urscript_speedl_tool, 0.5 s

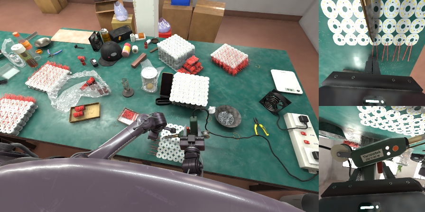R 169 686 297, 17 23 96, -96 27 10, 54. L -36 799 299, -15 99 6, -30 1 -95, 0. Base. Head 12 58. Camera 1566, 0 85 53, 100 0 0

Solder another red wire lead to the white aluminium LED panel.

speedl(in_tool([-0.008, -0.021, -0.003, 0.00, 0.00, 0.00]), a=5) # right
rq_move(151) # right
speedl(in_tool([0.000, 0.000, 0.000, 0.00, 0.00, 0.00]), a=5) # left
rq_move(254) # left
set_base([0.000, 0.000, 0.000])
set_head([0.00, 0.00])
